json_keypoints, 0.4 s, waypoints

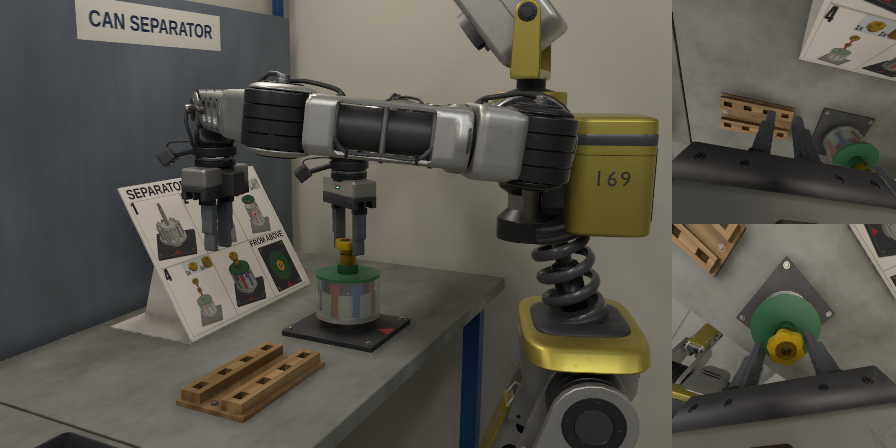R 334 -122 980, 0 0 -100, 65 -76 0, 56. L 514 50 1017, 0 0 -100, -29 -96 0, 24. Base. Camera 114 1056 1248, 20 -96 -19, -98 -20 0
{"right": {"points": [334.1, -122.6, 1100.5, 309.1, -93.4, 980.5, 358.9, -151.4, 980.4]}, "left": {"points": [514.3, 49.6, 1136.6, 507.9, 28.6, 1016.6, 520.8, 70.7, 1016.6]}, "base": [0.0, 0.0, 0.000]}

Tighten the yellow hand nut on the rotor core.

{"right": {"points": [333.8, -122.6, 1100.3, 322.0, -108.6, 980.3, 345.5, -136.3, 980.3]}, "left": {"points": [514.2, 49.6, 1136.9, 507.8, 28.6, 1016.9, 520.7, 70.7, 1016.9]}, "base": [0.1, 0.0, 0.000]}
